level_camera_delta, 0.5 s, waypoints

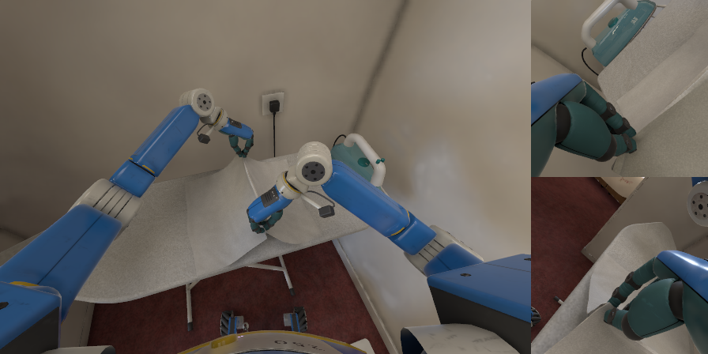R -1 501 242, 0 100 1, -96 0 -27, 0, tips 17 44 122, 21 57 124, 3 46 125. L -75 503 511, 0 100 0, -96 0 -26, 0, tips 15 -39 125, 22 -49 125, 4 -47 126. Base. Head -3 51. Camera 1492, 0 78 63, 100 0 0

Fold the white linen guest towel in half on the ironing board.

R515396477499499500500t502525488i499484494m503491495 L510395475500499500500t505467484i497522489m501511493
